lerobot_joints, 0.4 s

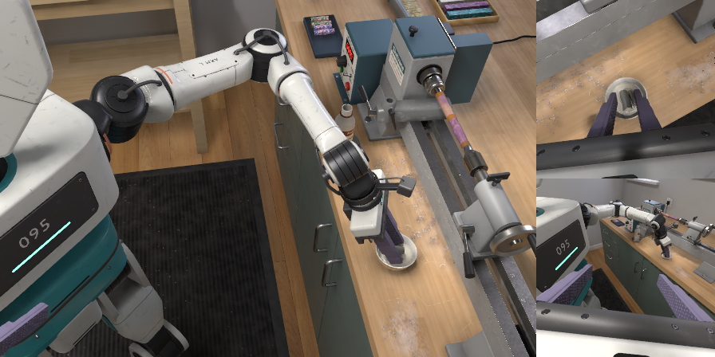R joints 59 40 -18 118 -57 87 -15, 322 -65 320, -17 88 -44, 98 14 -10, 128. L joints 60 76 -64 108 -122 74 58, 513 453 29, 43 20 -88, 41 -91 0, 34. Torso joints 377. Camera 633 -124 925, -37 50 -78, 81 59 0
{"right_j1.pos": 58.6, "right_j2.pos": 40.4, "right_j3.pos": -18.1, "right_j4.pos": 118.4, "right_j5.pos": -56.8, "right_j6.pos": 87.4, "right_j7.pos": -15.1, "right_grip.pos": 100, "left_j1.pos": 59.9, "left_j2.pos": 76.1, "left_j3.pos": -63.7, "left_j4.pos": 108.4, "left_j5.pos": -121.5, "left_j6.pos": 73.7, "left_j7.pos": 58.5, "left_grip.pos": 26, "t1.pos": 377.1}

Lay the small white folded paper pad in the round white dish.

{"right_j1.pos": 58.5, "right_j2.pos": 40.4, "right_j3.pos": -18.1, "right_j4.pos": 118.4, "right_j5.pos": -56.8, "right_j6.pos": 87.4, "right_j7.pos": -15.2, "right_grip.pos": 100, "left_j1.pos": 61.4, "left_j2.pos": 76.4, "left_j3.pos": -62.5, "left_j4.pos": 109.0, "left_j5.pos": -120.1, "left_j6.pos": 76.0, "left_j7.pos": 57.8, "left_grip.pos": 26, "t1.pos": 377.2}
